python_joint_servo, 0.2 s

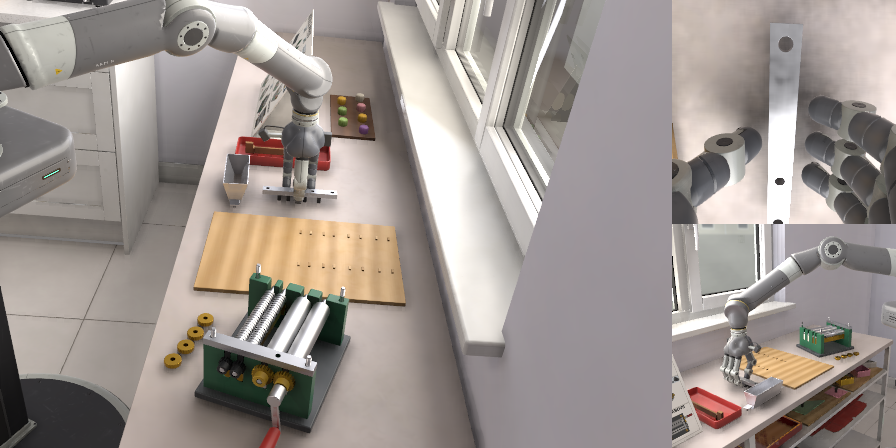R joints -60 74 19 53 -40 66 -58, 325 676 33, 0 0 -100, -47 88 0, 34, tips 0 -30 176, 30 27 178, 0 27 178, -30 27 178. Torso joints 779. Base. Camera 961 -597 858, -32 78 -54, 89 44 10
arm.servo_j([-1.047, 1.290, 0.335, 0.917, -0.705, 1.157, -1.010])
arm.gripper.move(0.034)
arm.move_thumb(0.000, -0.030, 0.176)
arm.move_index(0.030, 0.027, 0.178)
arm.move_middle(0.000, 0.027, 0.178)
arm.move_ring(-0.030, 0.027, 0.178)
torso.move(0.779)
base.move(0.000, 0.000, 0.000)

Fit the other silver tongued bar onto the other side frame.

arm.move_index(0.030, 0.026, 0.178)
arm.move_ring(-0.030, 0.026, 0.178)
